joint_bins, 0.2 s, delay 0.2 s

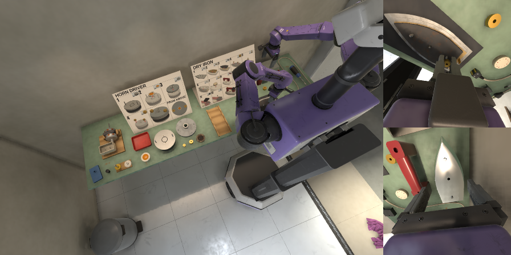R joints 93 39 58 71 83 74 -79, 591 -297 100, 0 0 -100, 100 -7 0, 94. L joints 94 -22 53 79 -60 -63 134, 330 -161 56, 0 0 -100, 35 -94 0, 17. Torso joints 841. Base. Camera -103 511 1108, 42 -11 -90, -42 -90 -9

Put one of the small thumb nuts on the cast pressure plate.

130 128 128 129 128 130 128 255 126 131 131 129 125 124 129 1 125 128 128 128
